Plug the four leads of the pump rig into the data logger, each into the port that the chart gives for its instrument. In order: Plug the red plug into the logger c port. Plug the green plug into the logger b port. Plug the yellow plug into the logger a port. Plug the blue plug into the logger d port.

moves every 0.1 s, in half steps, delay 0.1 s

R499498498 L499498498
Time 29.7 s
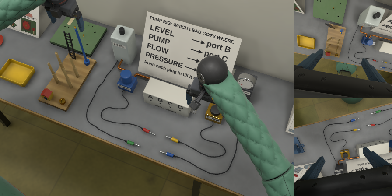C558 R536775412500600498408501539110e590774313 L415761497500600500591500459110e306759459

R492502499500506500500e497496510
R481512501500514500491e498484504
R460528506500528500500e497468502 L496496498
R438546509500546500481e493452507
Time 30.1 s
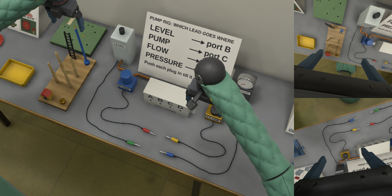C558 R532779413500600497413501549101e590770312 L415761497500600500591500459110e306759459

R422558514500558500500e491460521
R416562520502564499481
R413568522502568499500
R412570521501570502481
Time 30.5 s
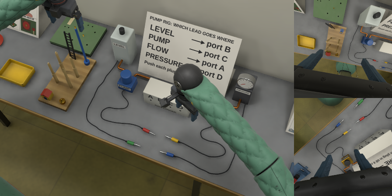C558 R517791417500600498439502579063e588764316 L415761497500600500591500460110e306759459

R410568522501568502500e481512567
R410566525501568502485e474510577
R410566525500568500500e474512577
R419566521500566500500
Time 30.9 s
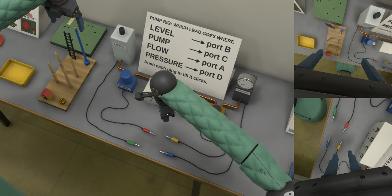C558 R495808423498600498491502600028e583766333 L415761497500600500591500459110e306759459

R425574519503568500500
R438578517503568500500
R453580513501558502500
R470578509501540502500
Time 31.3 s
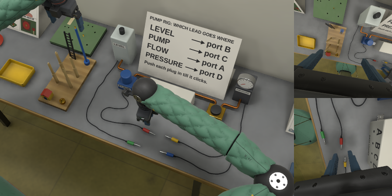C558 R482825428498600500538501593028e578772345 L415761497500600500591500459110e306759459

R481564504501522502500e491532521
R490542500
R496518498
hold
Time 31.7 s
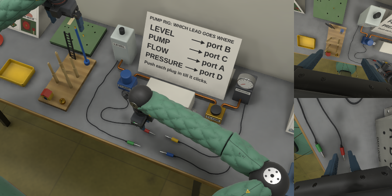C558 R479835429498600500547501588028e577776348 L415761497500600500591500459110e306760459

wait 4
R500496497
hold
R500496497
R500496497
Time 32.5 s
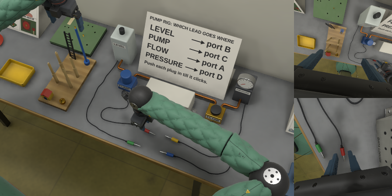C558 R479835429497600500546501589028e577776348 L415761497500600500591500459110e306760459

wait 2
R500506497500502500500
R501518494500504500500
R501528492500506500500
R503534493502506499500
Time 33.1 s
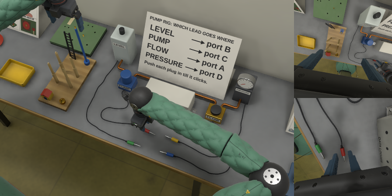C558 R479838428497600500548501588028e577778347 L415761497500600500591500459110e306760459

R502532496
R502526496500502500500
R500518497
R500510497500500500471
